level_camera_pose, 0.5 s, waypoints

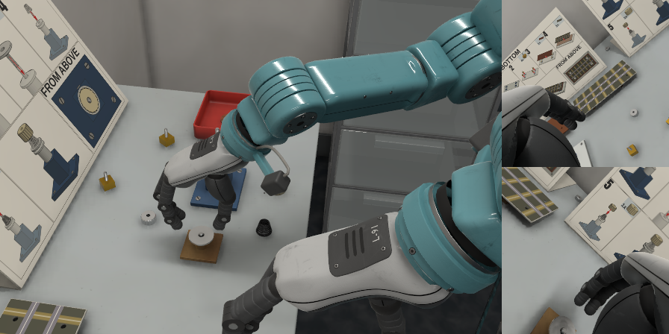R -63 557 522, 0 100 0, -99 0 16, 39, tips 15 20 125, 24 74 126, 6 74 126. L 56 386 239, 0 100 0, 100 0 -7, 96, tips 15 12 123, 21 -106 124, 4 -106 125. Base. Camera 614, 1 66 75, 100 -1 0
R484639381500600500401500516039t500500500i500500500m500500500 L514596310500600500600500493096t500500500i500500500m500500500 B500500500

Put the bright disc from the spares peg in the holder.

R485645380500600500401500516045t500497500i500503500m500503500
